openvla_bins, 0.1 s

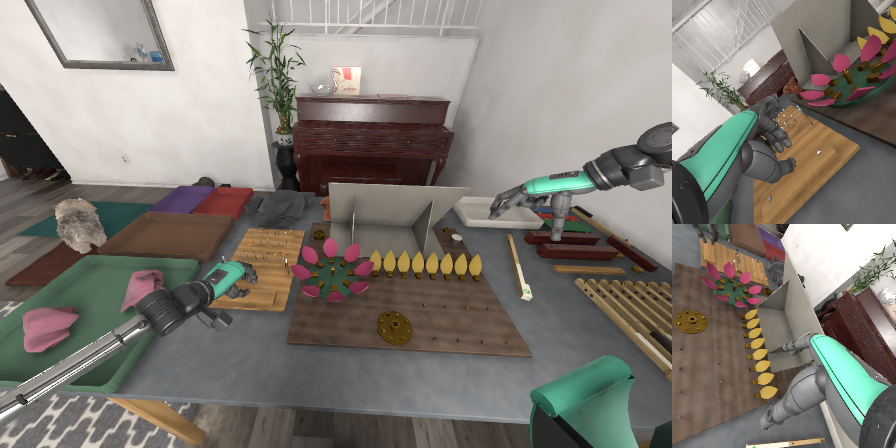R 423 0 507, -1 80 60, -73 -42 55, 96, tips 15 -13 123, 24 105 124, 6 106 125, -10 40 66, -21 39 60. L -235 167 605, 12 49 86, -32 84 -43, 15, tips 15 -31 125, 21 -62 126, 4 -62 126, -12 -62 122, -28 -65 109. Base. Camera 582, 2 -80 -60

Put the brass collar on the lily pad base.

128 133 132 128 128 128 255 128 128 128 128 128 128 128 128 128 128 128 128 128 128 128 128 128 128 128 128 128 41 128 128 128 128 128 128 128 128 128 128 128 128 128 128 128 128 128 128
